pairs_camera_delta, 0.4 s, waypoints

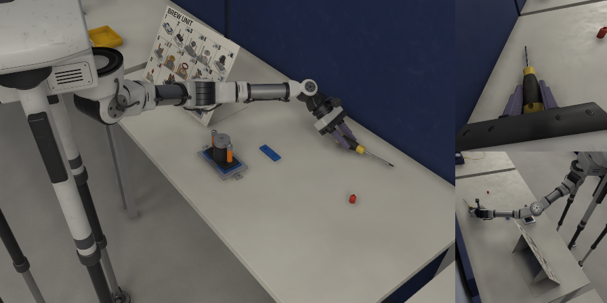R 402 -31 1496, 63 77 -2, -64 51 -58, 33. Base. Camera 988, 0 -75 -66

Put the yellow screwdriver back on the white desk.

position x=+0 y=+0 z=+0 rotation rx=+0.3 ry=-0.2 rz=+0.0 grip=+17 | base forward=+0 left=+0 turn_left=+0.0
